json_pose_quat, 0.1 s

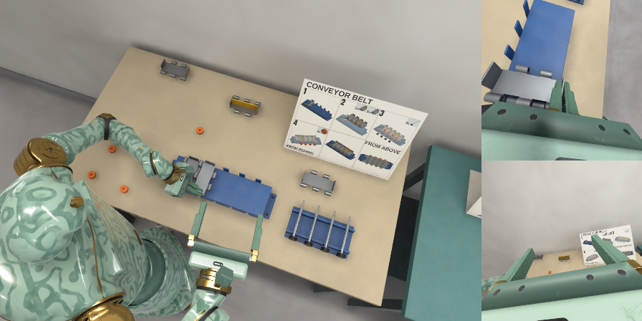R 419 -185 534, 69 72 -7, 72 -69 -2, 110. L 400 40 87, 39 -47 -79, -77 -64 0, 3. Base. Camera 357 -331 1219, 19 33 -93, 86 -51 0
{"right": {"position": [0.419, -0.185, 0.534], "rotation": [0.275, -0.675, -0.282, -0.623], "gripper": 0.110}, "left": {"position": [0.400, 0.040, 0.087], "rotation": [0.135, 0.856, -0.403, 0.294], "gripper": 0.003}, "base": [0.000, 0.000, 0.000]}

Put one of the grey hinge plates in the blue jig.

{"right": {"position": [0.418, -0.185, 0.534]}, "left": {"position": [0.401, 0.042, 0.084], "rotation": [0.133, 0.856, -0.403, 0.295], "gripper": 0.000}}
